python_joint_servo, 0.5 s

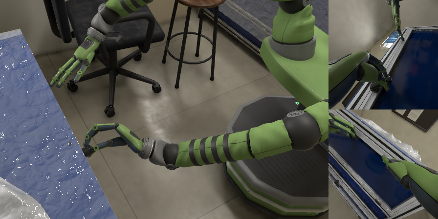R joints 1 58 -40 70 92 42 -108, 835 -418 684, 24 9 -97, 90 34 26, 31, tips 62 122 85, 27 162 112, 4 174 118. L joints 1 93 28 50 -55 -51 -50, 933 -112 710, 96 -20 -18, 0 68 -73, 17, tips 15 -24 147, 23 -55 144, 6 -56 143. Torso joints 281. Camera 1079 485 1574, -36 -54 -76, -86 51 5
right.servo_j([0.010, 1.019, -0.706, 1.221, 1.608, 0.727, -1.878])
right.gripper.move(0.031)
right.move_thumb(0.062, 0.122, 0.085)
right.move_index(0.027, 0.162, 0.112)
right.move_middle(0.004, 0.174, 0.118)
left.servo_j([0.018, 1.615, 0.485, 0.864, -0.956, -0.885, -0.867])
left.gripper.move(0.017)
left.move_thumb(0.015, -0.024, 0.147)
left.move_index(0.023, -0.055, 0.144)
left.move_middle(0.006, -0.056, 0.143)
torso.move(0.281)

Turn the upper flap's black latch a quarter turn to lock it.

right.servo_j([0.007, 1.021, -0.709, 1.214, 1.603, 0.723, -1.862])
right.gripper.move(0.033)
right.move_middle(0.001, 0.178, 0.114)
left.servo_j([-0.027, 1.780, 0.600, 0.640, -0.955, -1.064, -0.584])
left.gripper.move(0.002)
left.move_thumb(0.018, -0.053, 0.144)
left.move_index(0.020, -0.039, 0.137)
left.move_middle(0.006, -0.047, 0.140)
